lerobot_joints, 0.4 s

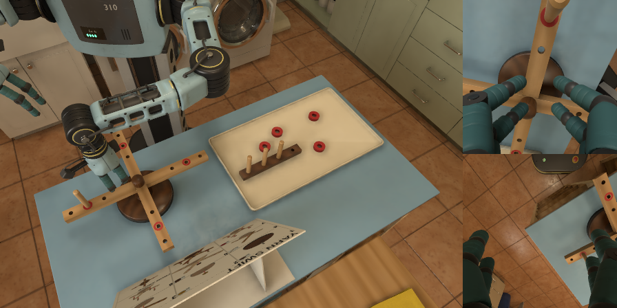R joints 92 43 -64 110 -78 115 160, 411 -158 1106, 0 0 -100, 0 100 0, 112, tips 19 -66 131, 19 66 131, -19 66 131, -19 -66 131. L joints 89 24 -89 85 89 -90 106, 511 69 947, 1 0 -100, -70 -71 -1, 29, tips 19 23 131, 19 -23 131, -19 -22 131, -19 22 131. Torso joints 684. Base. Camera 903 401 1689, -55 -3 -83, -6 100 1
{"right_j1.pos": 92.1, "right_j2.pos": 42.9, "right_j3.pos": -63.7, "right_j4.pos": 109.7, "right_j5.pos": -78.4, "right_j6.pos": 115.3, "right_j7.pos": 159.8, "right_grip.pos": 100, "right_thumb_x.pos": 18.6, "right_thumb_y.pos": -65.9, "right_thumb_z.pos": 131.2, "right_index_x.pos": 18.6, "right_index_y.pos": 65.7, "right_index_z.pos": 131.2, "right_middle_x.pos": -18.6, "right_middle_y.pos": 65.7, "right_middle_z.pos": 131.2, "right_ring_x.pos": -18.6, "right_ring_y.pos": -65.7, "right_ring_z.pos": 131.2, "left_j1.pos": 89.2, "left_j2.pos": 24.0, "left_j3.pos": -89.4, "left_j4.pos": 84.8, "left_j5.pos": 88.6, "left_j6.pos": -89.7, "left_j7.pos": 106.2, "left_grip.pos": 26, "left_thumb_x.pos": 18.5, "left_thumb_y.pos": 22.7, "left_thumb_z.pos": 131.1, "left_index_x.pos": 18.6, "left_index_y.pos": -22.7, "left_index_z.pos": 130.8, "left_middle_x.pos": -18.6, "left_middle_y.pos": -21.8, "left_middle_z.pos": 131.1, "left_ring_x.pos": -18.6, "left_ring_y.pos": 22.2, "left_ring_z.pos": 131.1, "t1.pos": 683.6, "forward.pos": 0.0, "left.pos": 0.0, "turn_left.pos": 0.0}

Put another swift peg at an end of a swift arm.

{"right_j1.pos": 92.2, "right_j2.pos": 42.8, "right_j3.pos": -63.7, "right_j4.pos": 109.6, "right_j5.pos": -78.4, "right_j6.pos": 115.4, "right_j7.pos": 159.8, "right_grip.pos": 100, "right_thumb_x.pos": 18.6, "right_thumb_y.pos": -65.8, "right_thumb_z.pos": 131.2, "right_index_x.pos": 18.6, "right_index_y.pos": 65.7, "right_index_z.pos": 131.2, "right_middle_x.pos": -18.6, "right_middle_y.pos": 65.7, "right_middle_z.pos": 131.2, "right_ring_x.pos": -18.6, "right_ring_y.pos": -65.7, "right_ring_z.pos": 131.2, "left_j1.pos": 90.3, "left_j2.pos": 43.7, "left_j3.pos": -90.0, "left_j4.pos": 103.1, "left_j5.pos": 90.1, "left_j6.pos": -90.1, "left_j7.pos": 104.8, "left_grip.pos": 26, "left_thumb_x.pos": 18.5, "left_thumb_y.pos": 22.5, "left_thumb_z.pos": 131.1, "left_index_x.pos": 18.6, "left_index_y.pos": -22.4, "left_index_z.pos": 130.8, "left_middle_x.pos": -18.6, "left_middle_y.pos": -22.0, "left_middle_z.pos": 131.2, "left_ring_x.pos": -18.6, "left_ring_y.pos": 22.1, "left_ring_z.pos": 130.6, "t1.pos": 682.9, "forward.pos": 0.0, "left.pos": 0.0, "turn_left.pos": 0.0}
